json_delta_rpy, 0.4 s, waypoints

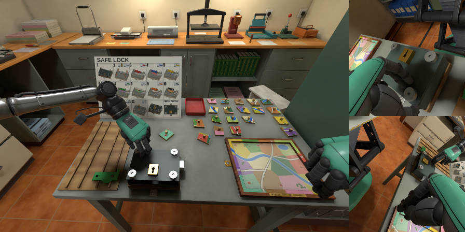R 296 -262 1003, 0 0 -100, -3 100 0, 0, tips 15 55 120, 23 47 124, 5 40 120, -10 41 63, -21 40 57. L 438 177 878, 0 -1 -100, 48 88 -1, 38, tips 15 -20 124, 24 -73 126, 6 -73 126, -10 -40 66, -21 -40 59. Base. Head 6 34. Camera 143 10 1305, 75 9 -66, 11 -99 -1

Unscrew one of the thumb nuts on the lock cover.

{"right": {"position": {"x": -0.3, "y": -0.2, "z": -0.1}, "rotation": {"roll": 0.1, "pitch": 0.0, "yaw": 0.0}, "thumb": {"thumb_x": 0.8, "thumb_y": -0.2, "thumb_z": -0.2}, "index": {"index_x": -1.0, "index_y": -0.9, "index_z": -0.9}, "middle": {"middle_x": 1.0, "middle_y": 5.8, "middle_z": 2.8}, "ring": {"ring_x": -0.5, "ring_y": 0.0, "ring_z": -2.4}, "little": {"little_x": -0.1, "little_y": 0.0, "little_z": -2.1}}, "left": {"position": {"x": 0.5, "y": -0.6, "z": 0.3}, "rotation": {"roll": 0.6, "pitch": -0.2, "yaw": -49.5}, "thumb": {"thumb_x": 0.2, "thumb_y": -0.5, "thumb_z": 0.3}, "ring": {"ring_x": 0.0, "ring_y": 0.1, "ring_z": 0.0}, "little": {"little_x": 0.2, "little_y": 0.1, "little_z": -0.6}}, "base": {"forward": -0.1, "left": 0.0, "turn_left": 0.0}}
